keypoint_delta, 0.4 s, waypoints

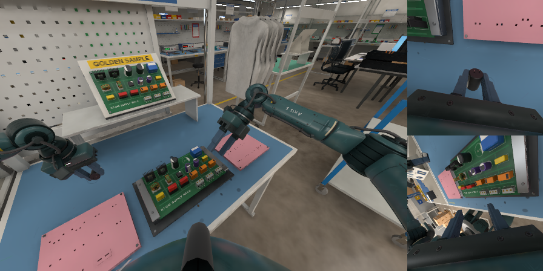R 45 319 320, -57 72 -40, 62 70 36, 54. L -374 396 280, 9 98 17, -88 16 -45, 28. Base. Camera 481, 0 63 78, 100 0 0

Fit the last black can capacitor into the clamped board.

R448512511475460507475472461 L586494503602477531554476481 B500500500
